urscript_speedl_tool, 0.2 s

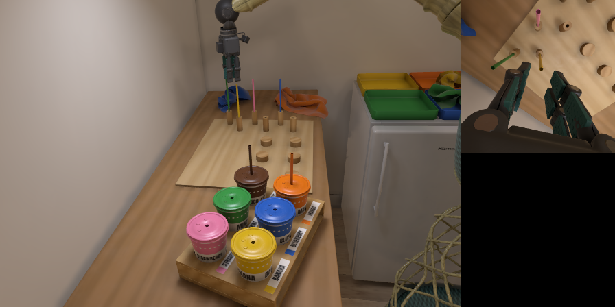R -26 392 1297, 0 100 0, 26 0 -97, 35. Camera 1438, -4 49 87, 100 8 0

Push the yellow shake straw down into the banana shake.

speedl(in_tool([0.002, 0.001, 0.018, 0.00, 0.00, 0.00]), a=5)
rq_move(183)
